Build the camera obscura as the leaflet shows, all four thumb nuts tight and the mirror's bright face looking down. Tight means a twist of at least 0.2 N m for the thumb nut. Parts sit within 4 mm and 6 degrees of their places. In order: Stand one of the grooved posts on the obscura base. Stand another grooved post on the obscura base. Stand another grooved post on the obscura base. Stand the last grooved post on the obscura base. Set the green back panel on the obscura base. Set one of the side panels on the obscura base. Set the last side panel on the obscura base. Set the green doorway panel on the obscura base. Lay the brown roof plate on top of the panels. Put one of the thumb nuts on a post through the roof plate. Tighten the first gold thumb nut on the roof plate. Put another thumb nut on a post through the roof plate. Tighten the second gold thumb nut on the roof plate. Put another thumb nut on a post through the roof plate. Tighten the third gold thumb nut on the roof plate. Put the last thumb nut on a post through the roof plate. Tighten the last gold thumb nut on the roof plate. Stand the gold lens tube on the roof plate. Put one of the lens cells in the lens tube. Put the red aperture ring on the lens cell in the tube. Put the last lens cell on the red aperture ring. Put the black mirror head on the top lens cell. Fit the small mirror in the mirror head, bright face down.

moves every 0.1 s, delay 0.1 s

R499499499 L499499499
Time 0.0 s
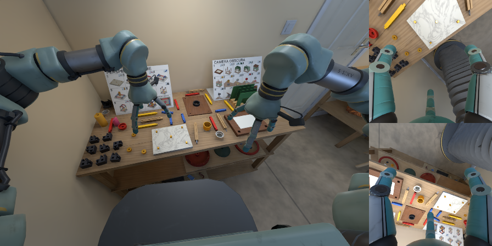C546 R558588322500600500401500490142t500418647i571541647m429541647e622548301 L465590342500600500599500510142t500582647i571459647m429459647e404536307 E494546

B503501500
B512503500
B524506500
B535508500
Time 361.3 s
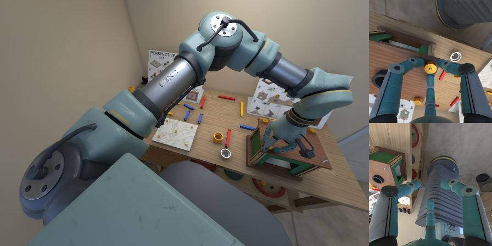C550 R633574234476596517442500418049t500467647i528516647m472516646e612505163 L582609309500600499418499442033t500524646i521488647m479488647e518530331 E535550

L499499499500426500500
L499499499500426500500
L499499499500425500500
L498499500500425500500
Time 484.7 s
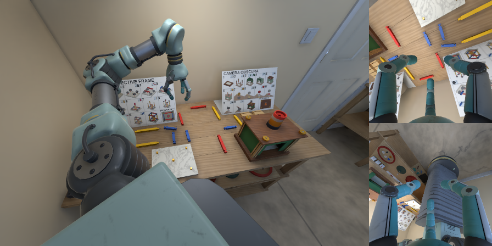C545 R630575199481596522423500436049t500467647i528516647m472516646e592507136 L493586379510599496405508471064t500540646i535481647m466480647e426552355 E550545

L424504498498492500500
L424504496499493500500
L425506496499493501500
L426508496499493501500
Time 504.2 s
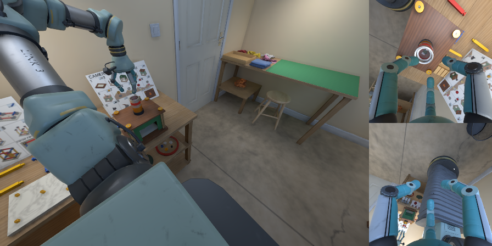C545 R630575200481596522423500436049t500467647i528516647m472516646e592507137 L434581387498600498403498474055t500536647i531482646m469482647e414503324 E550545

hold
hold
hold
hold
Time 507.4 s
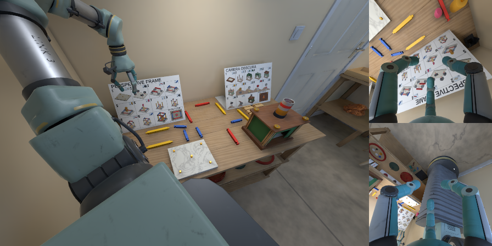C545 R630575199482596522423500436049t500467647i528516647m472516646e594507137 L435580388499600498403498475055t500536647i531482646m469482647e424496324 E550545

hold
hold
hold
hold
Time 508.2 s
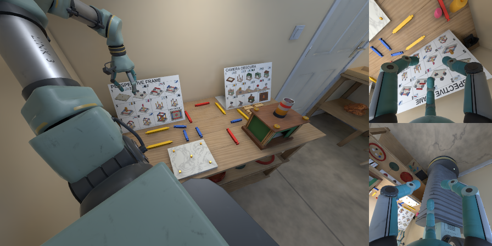C545 R630575199482596522423500436049t500467647i528516647m472516646e592507136 L434580388499600498403498475055t500536647i531482646m469482647e423496324 E550545

R499502499e500503500 L500502499e500504500
R499508499e500510500 L499509499e500510500
R498517499e501519500 L499518499e500519501
R499526499e502526500 L499526499e500525501
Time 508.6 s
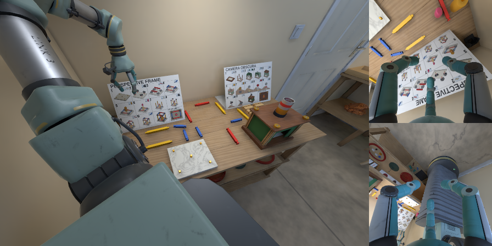C545 R630575200482596522423500436049t500467647i528516647m472516646e592506136 L434580388498600498403498475055t500536647i531482646m469482647e422496324 E550545

R499532499e502529500 L499531499e500529502
R500532499e502530500 L499531499e500529502
R500529499e501528501 L499529499e500528501
R499526499e501527501 L499526499e501527500
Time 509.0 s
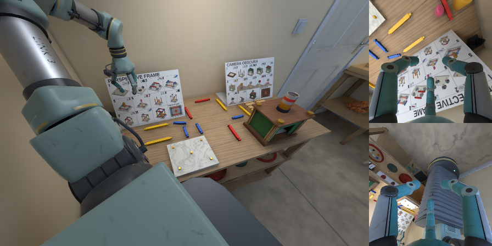C545 R630577199481596522423500436049t500467647i528516647m472516646e593507136 L434582388498600498403498474055t500536647i531482646m469482647e422496324 E550545

R499526499e500527501 L500526499e501527500
R499526499e500527501 L500525499e501528500
R499526499e500528501 L500526499e501528500
R500526499e500528501 L499526499e500528500
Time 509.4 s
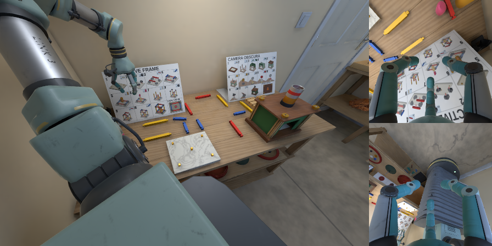C545 R630577200481596522423500436049t500467647i528516647m472516646e593507136 L434582388498600498403498474055t500536647i531482646m469482647e422496324 E550545

R499523499e500527501 L499523499e501527499
R500517499e499522502 L499517499e501523499
R499509499
hold
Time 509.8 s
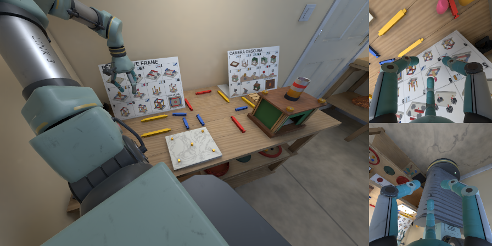C545 R630576199481596522423500436049t500467647i528516647m472516646e592508136 L434581387498600498403498475055t500536647i531482646m469482647e422497324 E550545

hold
hold
hold
L495499505
L491498510498499498500
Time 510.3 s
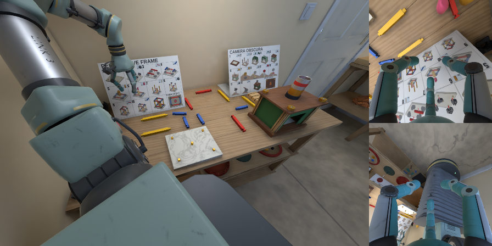C545 R630575200481596522423500436049t500467647i528516647m472516646e592507137 L434580388498600498403498474055t500536647i531482646m469482647e422496324 E550545

L486497509491497492500
L486497502484494486500
L490497488477492480500
L497498474474491478500
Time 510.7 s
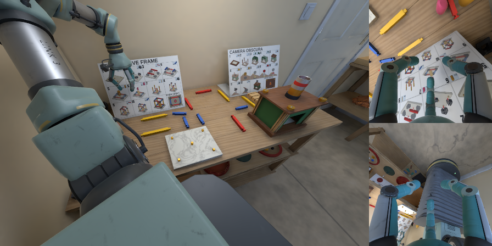C545 R630575200481596522423500436049t500467647i528516647m472516646e592507137 L431579390505599491404502472055t500536647i531482646m469482647e421500328 E550545

L502500462472490477500
L504502453471489478500
L502503446469487481500
L496504442470486485500
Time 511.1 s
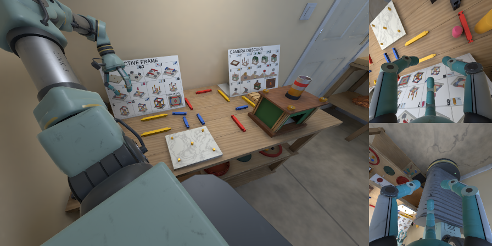C545 R630575199481596522423500436049t500467647i528516647m472516646e592507136 L431579379531588464410515459055t500536647i531482647m469482647e418508332 E550545

L481506447477484496500
L466507458488482508500
L453505477501483519500
L447504494511485526500
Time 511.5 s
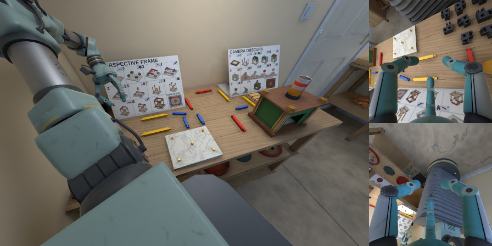C545 R630575199481596522423500436049t500467647i528516647m472516646e592507136 L428581362546573449420509440055t500536647i531482647m469482647e414509329 E550545

L444504510518487529500
L443505520522488529500e500481478
L442506525524490528500e497487480
L442507527523491526500
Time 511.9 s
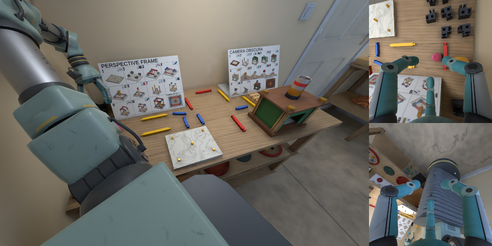C545 R630575200481596522423500436049t500467647i528516647m472516646e592507137 L410584363529590468430497428055t500536647i531482647m469482647e414502322 E550545

L446508526521492522500
L453508524518494517500
L464507519513496512500
L475506514
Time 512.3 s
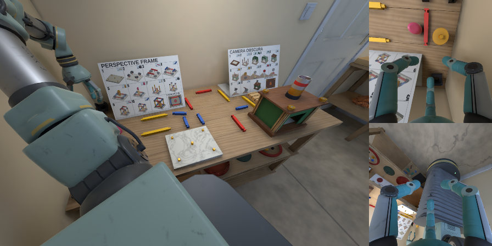C545 R630575200481596522423500436049t500467647i528516647m472516646e592507137 L393586372509599490438498422055t500536647i531482647m469482647e412500317 E550545

L485504508504499504500
L491502504
hold
hold
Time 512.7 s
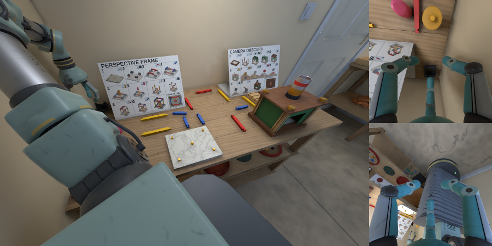C545 R630575200481596522423500436049t500467647i528516647m472516646e592507137 L385588377500600500440500420055t500536647i531482647m469482647e411502318 E550545

hold
hold
L498502504
L496506509
L494511517
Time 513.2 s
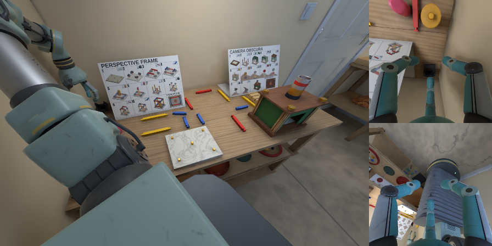C545 R630575200481596522423500436049t500467647i528516647m472516646e592507137 L384588377500600500440500420055t500536647i531482647m469482647e411502318 E550545

L492515522
L490517526
L489519526
L489519527
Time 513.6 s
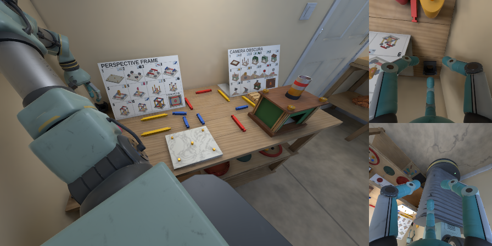C545 R630575200481596522423500436049t500467647i528516647m472516646e592507137 L381594385500600500440500420055t500536647i531482647m469482647e410509324 E550545

L490518527t500504500i504498500m496498500
L491518527t500511500i510494500m490494500
L492517527
L492517527
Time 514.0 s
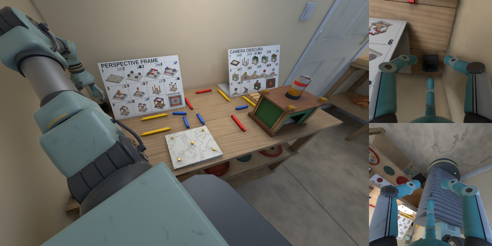C545 R630575200481596522423500436049t500467647i528516647m472516646e592507137 L378600394500600500440500420068t500543647i536479647m464479647e410520333 E550545

L492516527
L492514522
L493510515
L495505509
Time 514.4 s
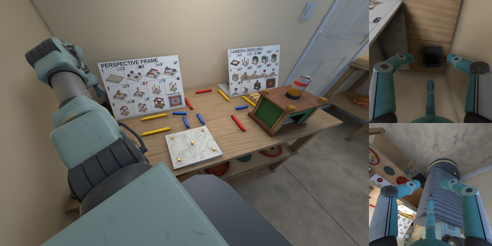C545 R630575200481596522423500436049t500467647i528516647m472516646e592507136 L376606402500600499440500420077t500547647i540477646m460477647e412535342 E550545

L497502504
L498500502
L499499500
hold
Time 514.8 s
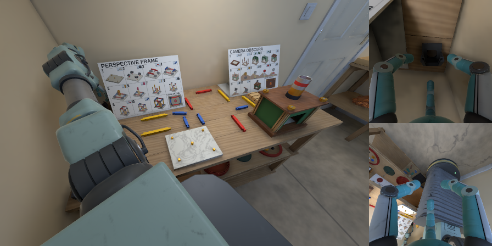C545 R630575199481596522423500436049t500467647i528516647m472516646e592507136 L375607404500600500440500420078t500547647i540476646m460477647e413543345 E550545

hold
L499506498
L498513497
L498522496
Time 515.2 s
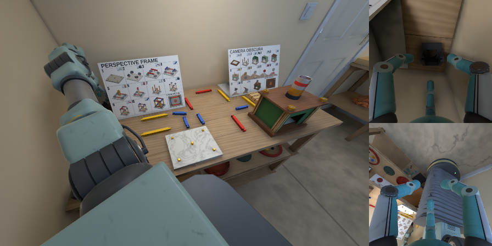C545 R630575200481596522423500436049t500467647i528516647m472516646e592507136 L375608404500600500440500420078t500547647i540476646m460477647e413544346 E550545

L499526497
L499527498
L499525499
L499520499
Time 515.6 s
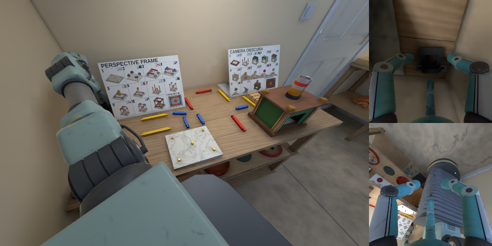C545 R630575200481596522423500436049t500467647i528516647m472516646e592507136 L374616404500600500440500420078t500547647i540476646m460477647e412547345 E550545

L499514499
L499508499
L500504498
hold
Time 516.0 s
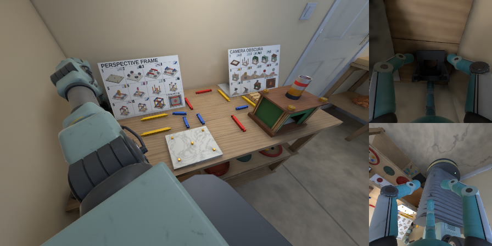C545 R630575199481596522423500436049t500467647i528516647m472516646e592507136 L374622403500600500440500420078t500547647i540476646m460477647e412551346 E550545

hold
hold
Lt500496500i496502500m504502500
Lt500495500i496503500
Lt500495500i496503500m504502500
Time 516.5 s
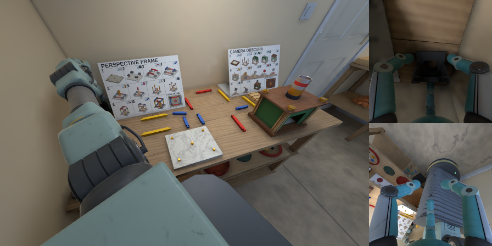C545 R630575200481596522423500436049t500467647i528516647m472516646e592507136 L374622403500600500440500420077t500546647i540477646m460477647e412551345 E550545

Lt500495500i496503500m504503500
Lt500495500i496502500m504503500
Lt500495500i496502500m504503500
Lt500495500i496502500m504502500
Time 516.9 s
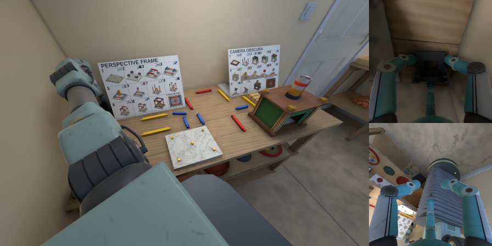C545 R630575200481596522423500436049t500467647i528516647m472516646e592507136 L374622403500600500440500420064t500540647i535480647m465480647e412551345 E550545

Lt500500499i501500500m505502500
L500498499t500501500i501500500m505502500
L500495499m504502500
L500491498m504503500
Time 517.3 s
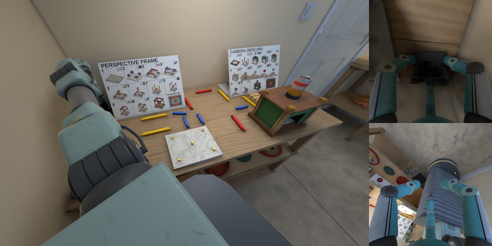C545 R630575200481596522423500436049t500467647i528516647m472516646e592507136 L374622403500600500440500420060t500539647i535479647m470482647e412551345 E550545

L499482498t500495499i494504499m505503499
L499475498t500489497i487508496m511506496
L499471499t500485496i482511494m515508493
L500471499m513507494
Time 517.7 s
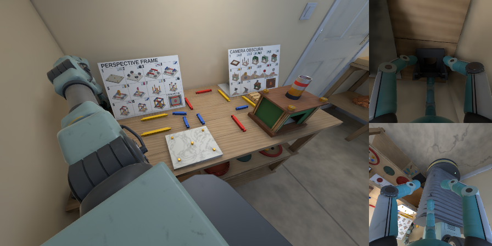C545 R630575199481596522423500436049t500467647i528516647m472516646e592507136 L374619403500600500440500420055t500538647i534480647m474485646e412548345 E550545

L501479499t500485496i483512494m512507495
Lt500486496i483512495
hold
Li484513495m512507496
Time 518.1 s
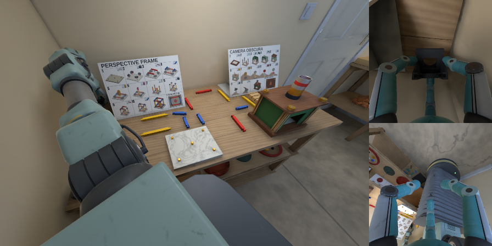C545 R630575200481596522423500436049t500467647i528516647m472516646e592507136 L374611403500600500440500420051t500536646i532480646m476486645e412545345 E550545

hold
hold
L501494495
L503490491
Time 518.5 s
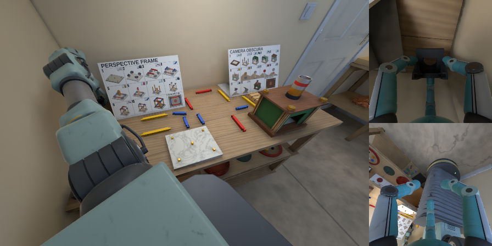C545 R630575200481596522423500436049t500467647i528516647m472516646e592507136 L374611403500600500440500420051t500536646i532480646m477486645e413545345 E550545

L506484485
L509479480
L511477477
L511476475i484514494e495455475
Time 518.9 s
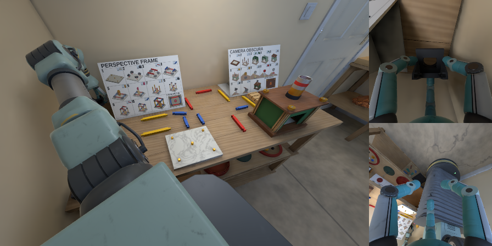C545 R630575199481596522423500436049t500467647i528516647m472516646e592507136 L376607400500600500440500420051t500536646i532480646m477486645e411534341 E550545

L511476475e496459475
L510476474
L509476473
L510475472
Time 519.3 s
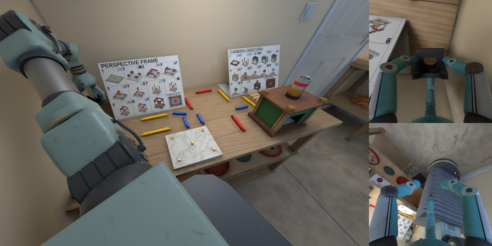C545 R630575200481596522423500436049t500467647i528516647m472516646e592507137 L379600393500600500440500420051t500536646i532481646m477486645e410520333 E550545

L510474471
L510474471
L511474470
L511474471
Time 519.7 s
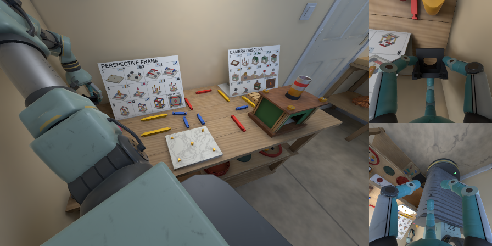C545 R630575200481596522423500436049t500467647i528516647m472516646e593507137 L382593384500600500440500420051t500536646i532481646m477486645e410508324 E550545

L509477475i484515494m511506496
L506482480
L503489488
hold
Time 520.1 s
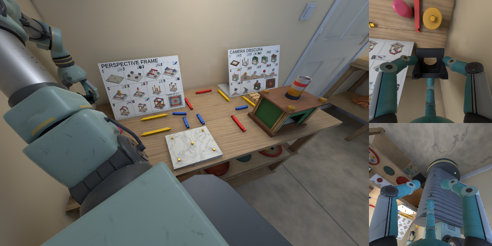C545 R630575200481596522423500436049t500467647i528516647m472516646e592507137 L385586376500600500440500420051t500536646i532481646m477486645e412500316 E550545

hold
L500499499
hold
hold
Li485515494m510507496 B501499500
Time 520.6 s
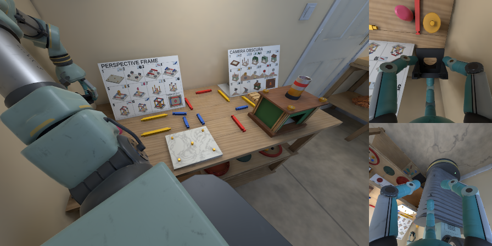C545 R630575200481596522423500436049t500467647i528516647m472516646e593507137 L386585374500600500440500420051t500536646i533481646m477486645e413498315 E550545

B504496500
B508491499
B513486498
B518481497
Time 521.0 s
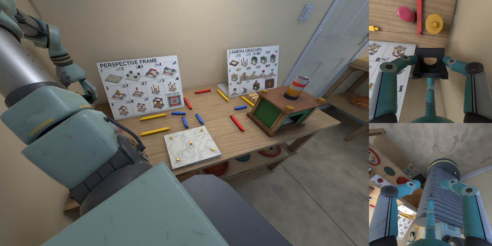C545 R630575200482596522423500436049t500467647i528516647m472516646e594507137 L386585374500600500440500420051t500536646i533482646m477486645e414499315 E550545

B522476497
Li484514494m509507497 B526471497
B530467497
B534463496
